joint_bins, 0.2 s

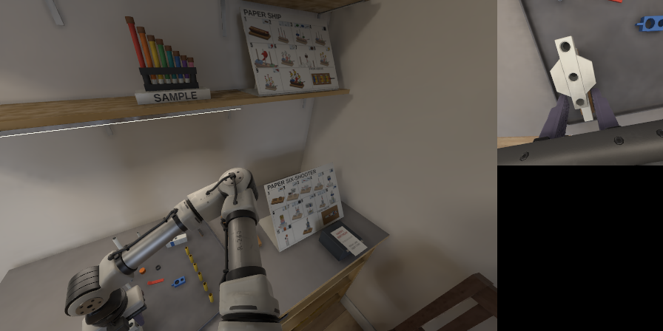R joints 1 101 -104 130 89 -72 -91, 416 319 87, 0 0 -100, 63 -78 0, 34. Torso joints 683. Base. Head 0 31. Camera 260 0 698, 85 0 -52, 0 -100 0

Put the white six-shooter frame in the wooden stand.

128 128 128 128 128 128 128 0 128 128 128 128 128 128
